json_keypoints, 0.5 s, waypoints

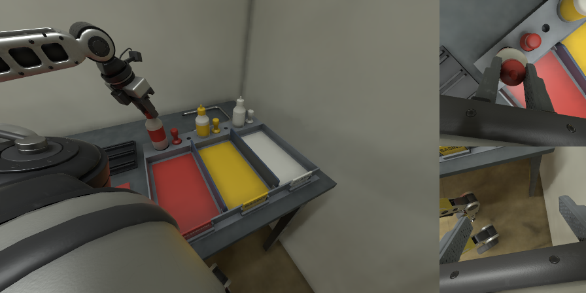R 379 -172 1054, 20 51 -84, 93 -36 0, 110. L 272 514 1000, 33 9 -94, 27 -96 0, 28. Base. Head 42 42. Camera 102 56 1241, 55 50 -67, 67 -74 0
{"right": {"points": [354.9, -233.1, 1154.4, 318.3, -148.3, 1054.0, 439.4, -195.6, 1054.0]}, "left": {"points": [232.0, 503.0, 1112.6, 278.6, 490.9, 1000.1, 265.5, 537.5, 1000.0]}, "base": [0.0, 0.0, 0.000], "head": [0.733, 0.733]}

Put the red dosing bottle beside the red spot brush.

{"left": {"points": [232.2, 502.7, 1102.3, 277.4, 495.4, 989.7, 266.9, 532.6, 989.7]}}
